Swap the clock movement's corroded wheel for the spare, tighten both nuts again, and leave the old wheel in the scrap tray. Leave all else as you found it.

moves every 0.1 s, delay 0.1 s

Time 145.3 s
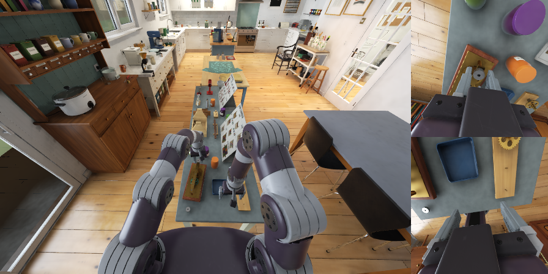C545 R531684325500600500600500500094e534558309 L486691388500600500600500502035e471593333

L500499499500557500500
L500499499500557500500
L500499499500557500500
L499499499500557500500
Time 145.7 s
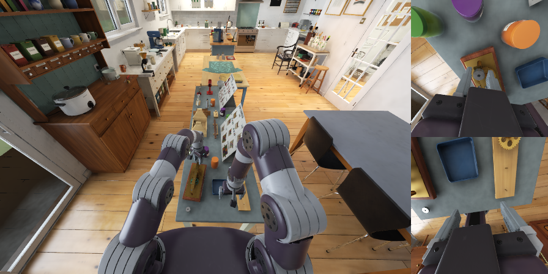C545 R531684325500600500600500500094e534558309 L486691388500600500569500428035e471593333

L499499499500557500500
L500499499500557500500
L500499499501557500500
L500499499501552500500
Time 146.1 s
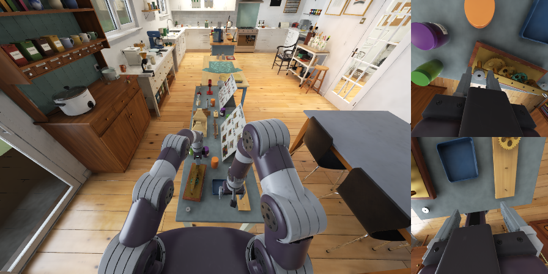C545 R531684325500600500600500500094e534558309 L486691388500600500492500400035e471593333

L500499499500542500500
L500499499500528500500
L499499499500513500500
hold
